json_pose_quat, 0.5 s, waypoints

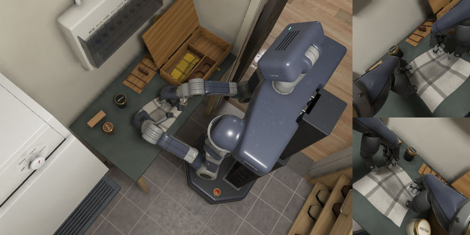R 406 109 887, -1 12 -99, 97 25 2, 24, tips 15 29 124, 21 67 125, 4 69 125, -12 70 122, -27 72 109. L 418 239 888, -3 -16 -99, -97 25 -1, 34, tips 15 -23 124, 21 -72 125, 4 -72 125, -12 -73 121, -27 -75 110. Base. Camera 65 541 2120, 20 -30 -93, -79 -61 3
{"right": {"position": [0.406, 0.109, 0.887], "rotation": [0.041, -0.609, -0.791, -0.046], "gripper": 0.024, "thumb": [0.015, 0.029, 0.124], "index": [0.021, 0.067, 0.125], "middle": [0.004, 0.069, 0.125], "ring": [-0.012, 0.070, 0.122], "little": [-0.027, 0.072, 0.109]}, "left": {"position": [0.418, 0.239, 0.888], "rotation": [0.058, 0.612, -0.787, 0.054], "gripper": 0.034, "thumb": [0.015, -0.023, 0.124], "index": [0.021, -0.072, 0.125], "middle": [0.004, -0.072, 0.125], "ring": [-0.012, -0.073, 0.121], "little": [-0.027, -0.075, 0.110]}, "base": [0.000, 0.000, 0.000]}

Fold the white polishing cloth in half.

{"right": {"position": [0.407, 0.110, 0.880], "gripper": 0.030, "thumb": [0.015, 0.024, 0.124], "index": [0.021, 0.069, 0.126]}, "left": {"position": [0.417, 0.238, 0.882], "rotation": [0.055, 0.611, -0.788, 0.060], "gripper": 0.036, "thumb": [0.015, -0.021, 0.125], "ring": [-0.013, -0.073, 0.121]}}
